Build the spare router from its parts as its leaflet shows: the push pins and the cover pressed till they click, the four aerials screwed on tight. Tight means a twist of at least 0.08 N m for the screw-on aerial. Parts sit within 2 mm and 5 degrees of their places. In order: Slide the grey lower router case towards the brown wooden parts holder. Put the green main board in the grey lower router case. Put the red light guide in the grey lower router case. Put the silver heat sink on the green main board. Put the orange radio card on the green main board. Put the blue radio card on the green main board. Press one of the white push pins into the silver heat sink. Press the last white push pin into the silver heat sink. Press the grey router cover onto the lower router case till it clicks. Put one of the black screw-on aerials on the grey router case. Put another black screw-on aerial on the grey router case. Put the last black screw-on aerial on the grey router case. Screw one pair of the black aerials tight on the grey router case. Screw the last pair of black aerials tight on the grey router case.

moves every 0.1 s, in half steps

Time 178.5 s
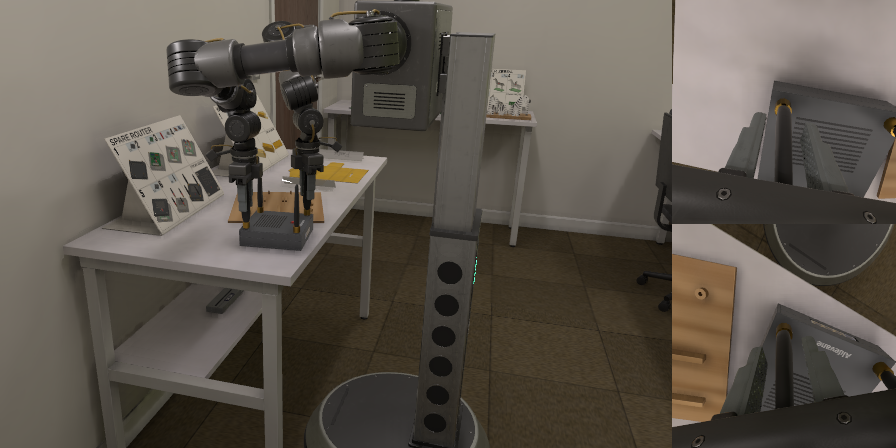C520 R484622645500600500555500417033e462519692 L445622616500600500510500600034e427527564

R502500499500384500500 L500500500500384500500
R500500500500382500500 L500500500500382500500e501504502
R500500500500384500500 L502500499500382500500e499494503
R500500500500382500500 L500498500500382500500
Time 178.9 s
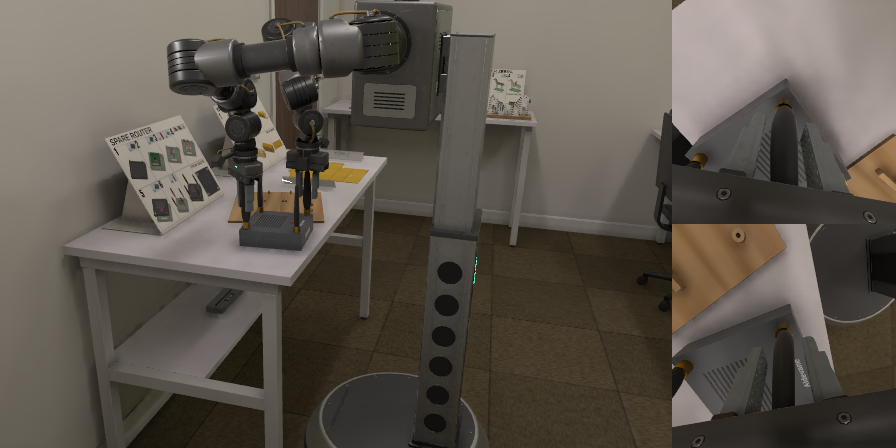C520 R484622645500600500598500480033e462517690 L445622616500600500436499577034e427527565

R500500500500382500500 L500500500500382500500e501504502
R500500500500384500500e500506504 L500500500499384498500e501500502
R500498500500384500500 L500500500500384500500e499494503
R500500500500384500500 L500498500500384500500
